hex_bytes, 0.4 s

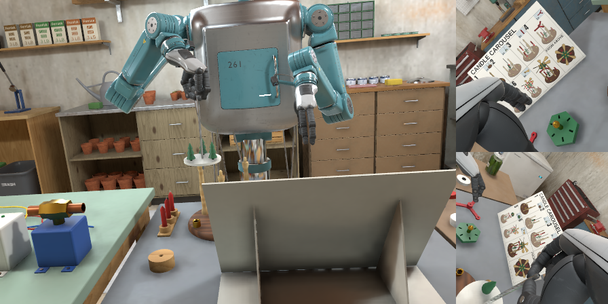R -87 109 968, 0 100 0, 64 0 -77, 0, tips 17 36 106, 19 53 108, 6 44 64. L 193 227 1018, 0 100 0, 5 0 100, 96, tips 15 12 123, 21 -106 124, 4 -106 125. Base. Camera 469, -2 25 97, 100 8 0

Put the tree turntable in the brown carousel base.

A818637B47EB80E838FFF800800800800800800800800800800800800800800800000800800800800800800800800800800800800
